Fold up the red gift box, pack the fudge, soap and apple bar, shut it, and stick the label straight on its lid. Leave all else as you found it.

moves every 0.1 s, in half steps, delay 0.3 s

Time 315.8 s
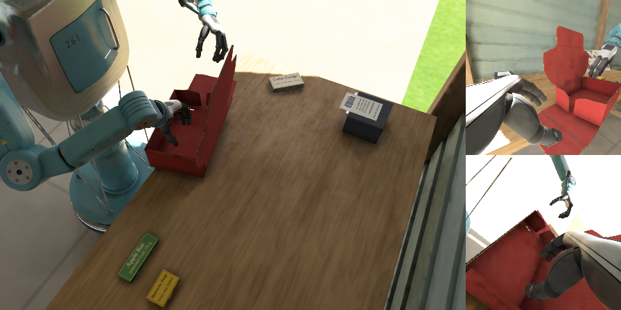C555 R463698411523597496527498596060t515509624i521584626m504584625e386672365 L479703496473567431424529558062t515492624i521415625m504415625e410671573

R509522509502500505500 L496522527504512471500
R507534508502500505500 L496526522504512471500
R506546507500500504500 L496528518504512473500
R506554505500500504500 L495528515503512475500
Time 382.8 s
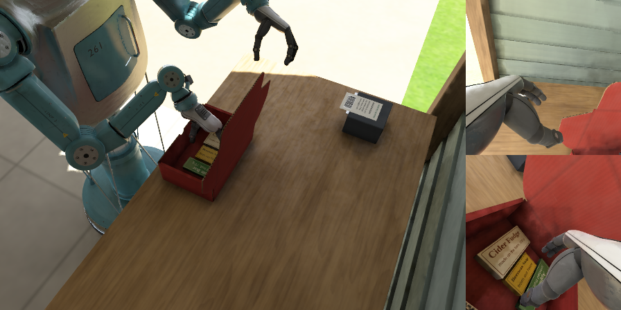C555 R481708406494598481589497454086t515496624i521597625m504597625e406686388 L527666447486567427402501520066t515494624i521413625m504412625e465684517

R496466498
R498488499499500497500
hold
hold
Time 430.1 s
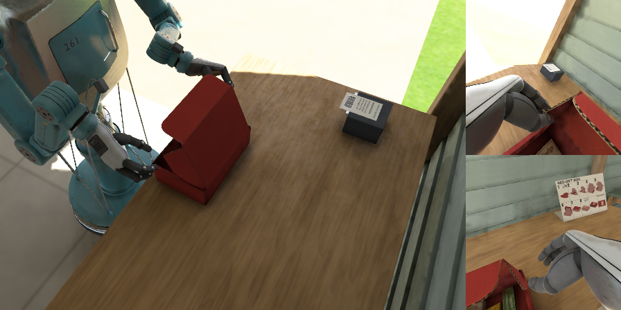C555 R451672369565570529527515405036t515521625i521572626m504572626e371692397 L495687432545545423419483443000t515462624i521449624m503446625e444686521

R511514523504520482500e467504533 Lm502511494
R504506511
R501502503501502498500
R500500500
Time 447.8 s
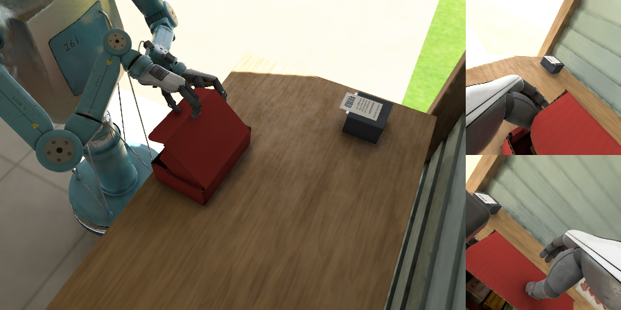C555 R469676410532593481580462453054t515512624i521581625m504581625e404665369 L488697432541541419417481448007t515460623i521439625m504438624e439688527

Lt500511501i500493500m500497501
Rt500500501 Li500498500m500500501
Li500501500
Lt501502500
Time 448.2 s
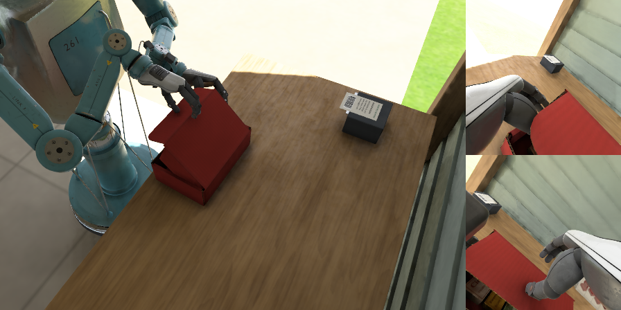C555 R469676410532593481580462453055t515512624i521581625m504581625e404665369 L488697432541541419417481448022t515469624i521432625m504432625e439688527

hold
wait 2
L482504516496502494500e494496528
L463506532492506490500e483494552
Rt499500499 L464504536490508489500
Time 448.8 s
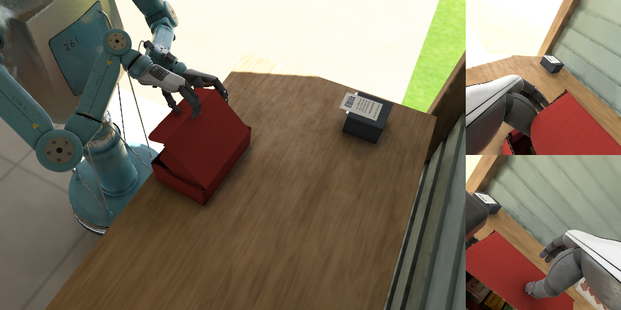C555 R469676410532593481580462453054t515512625i521581625m504581625e404665369 L488697432541541419417481448027t515474624i521432625m504432625e439688527

L478506534492508490500e473494554
Rt499500499 L497506531492510490500e472492551
L509504533493510490500e475490550
Rt500501500 L520504538493510490500e482486549
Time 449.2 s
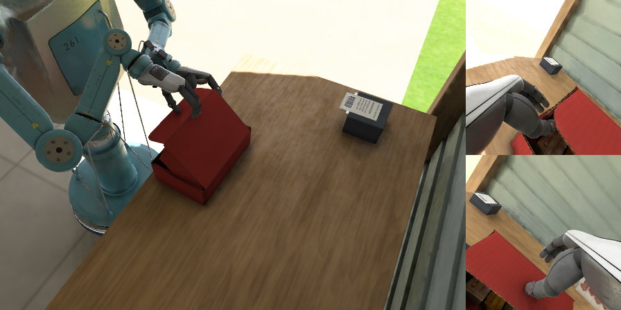C555 R469676410532593481580462453054t515512625i521581625m504581625e403665369 L482697437540535415414483452027t515474624i521432625m504432625e436687536

L528504539495508491500e485482546
L529502538496508494500e486484540
L527500537499506497500e487484534
L527496537501504498500e490486531
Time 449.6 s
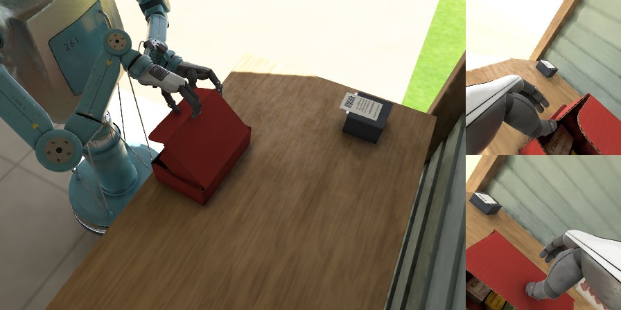C555 R469676410532593481580462453054t515512624i521581625m504581625e403665369 L483698444536527411409488459027t515474624i521432625m504432625e431685547

Rt500500501 L528490535501504498500e492486527
L530488531501502498500e494486523
L529488529501502498500e496488518
L518494519e497492512
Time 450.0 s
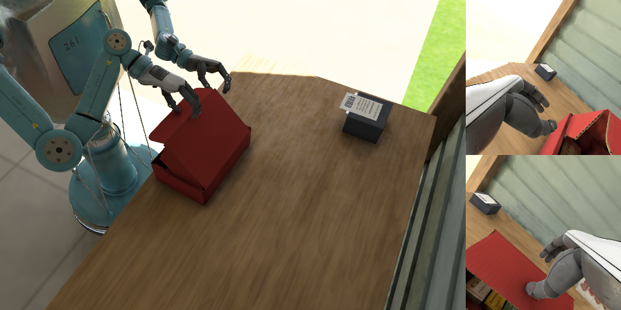C555 R469676410532593481580462453054t515513624i521581625m504581625e403665369 L489698452533526409407490464027t515474624i521432625m504432625e429681555

Le500498504
hold
hold
R503506499503500503500t500499499
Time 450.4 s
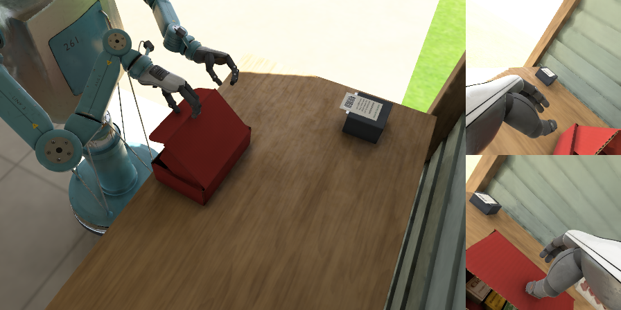C555 R469676410532593481580462453053t515513625i521581625m504581625e403665369 L495696458531526408406491466027t515474624i521432625m504432625e428679559

R503514499504500506500
R503518497505500509500e497498497
R503518497505500509500
R503516497504500506500t500498500
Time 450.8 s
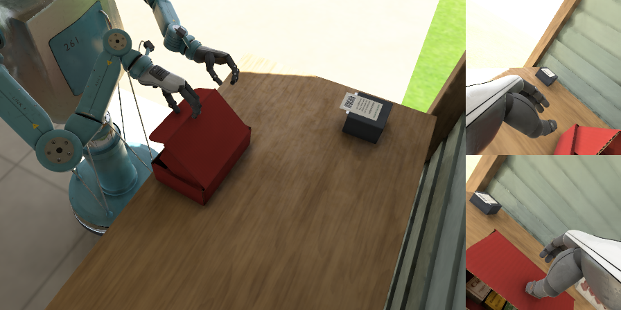C555 R469677410531593481580464453053t515513625i521581625m504581625e403665369 L495696458531526408407491466027t515474624i521432625m504432625e428679559

R503516497504500506500
R506514496
R508516497503500503500
R507516494504500506500t501500501
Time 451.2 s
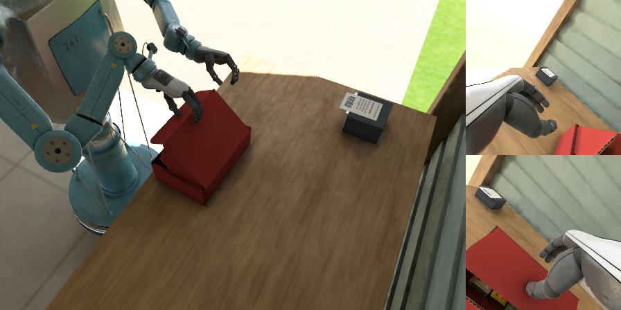C555 R470680410526595485582470452054t515512624i521581625m504581625e403665369 L495696458531526409407491466027t515474624i521432625m504432625e428678559

R507516494t501501501
Rt501502501
R503504499500500500500t501503500
Rt501504500
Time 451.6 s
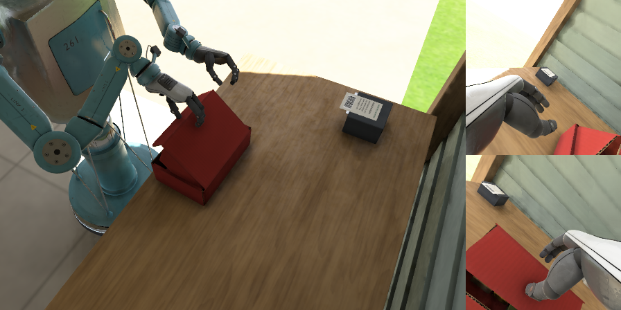C555 R471683409521597487583475451056t515510624i521581625m504581625e402666369 L495696458531526409407491466027t515474624i521432625m504432625e428678559

Rt501504500
R503502499500500500500t501504500
R506506496505500509500t501505500
R509508495510500516500
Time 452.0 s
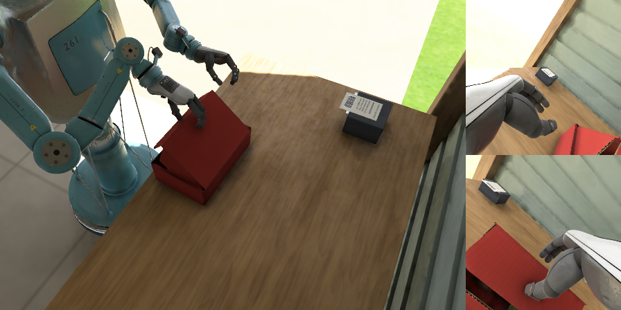C555 R471685409520597488584477451056t515510625i521581625m504581625e402666369 L495696458531526409407491466027t515474624i521432625m504432625e428678559

R509510495509500513500t501505500
R509514495505500509500
R509516495t500503500
R509514495
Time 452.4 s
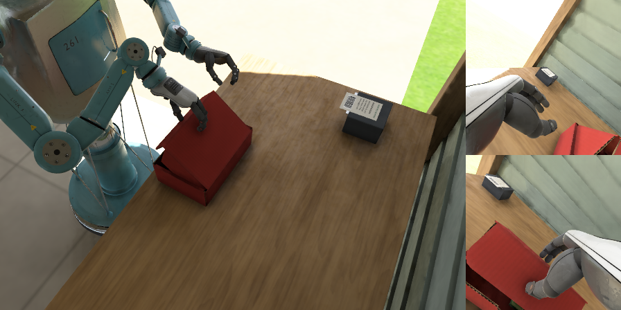C555 R472686409512599493585486450054t515513625i521581625m504581625e403666369 L495696458531526409407491466027t515474624i521432625m504432625e428678559

R506510496500500500500
hold
R501504498
Rt500505500
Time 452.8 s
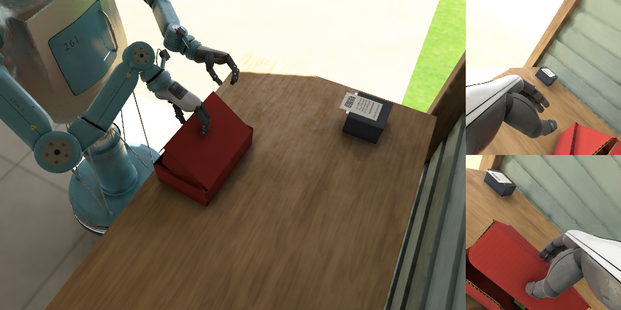C555 R473688408509599494586489450055t515512625i521581625m504581625e403666370 L495696458531526409407491466027t515474624i521432625m504432625e428678559

Rt500502500i500497500
R500504500499500497500t500508500i500495500m500498500
R499506502497500497500i500496500
R499508502498500495500
R499508502498500495500t500507499
R497508501497500497500m500498500
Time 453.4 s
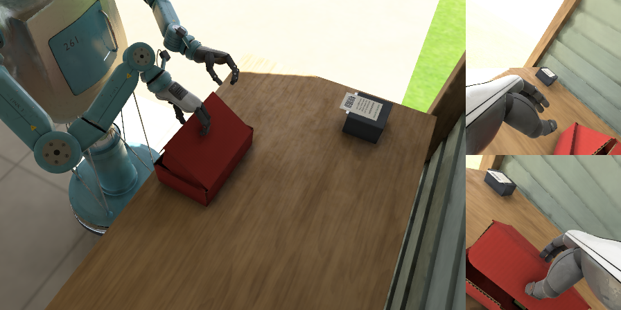C555 R473689408510599494586489450055t515511625i521580625m504581625e402666370 L495696458531526409407491466027t515474624i521432625m504432625e428678559

R497508501497500497500
R497508501497500497500
R497508501497500497500
hold
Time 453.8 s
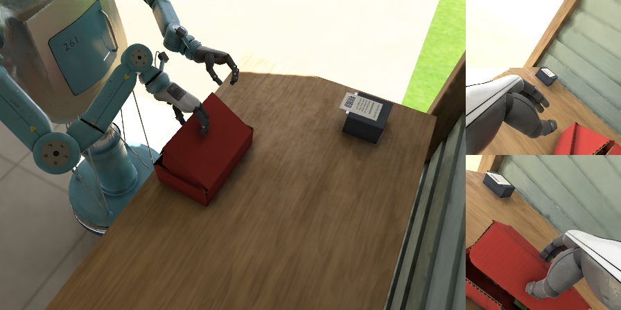C555 R473689408513599492585485450053t515513624i521580625m504581625e401667369 L495696458531526409407491466027t515474624i521432625m504432625e428678559

hold
Rt501506500
hold
R500506500
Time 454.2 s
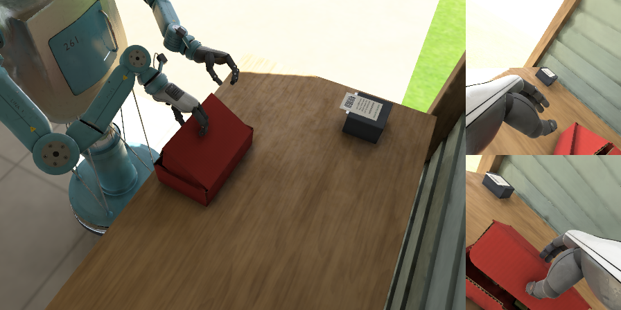C555 R472690408515598491585482450053t515513624i521580625m504581625e401668369 L495696458531526409407491466027t515474624i521432625m504432625e428678559

R497510501498500495500
R495516502495500491500
R495518502494500489500e491506496
R495520502492500488500
R495520502492500488500
R494518504494500489500
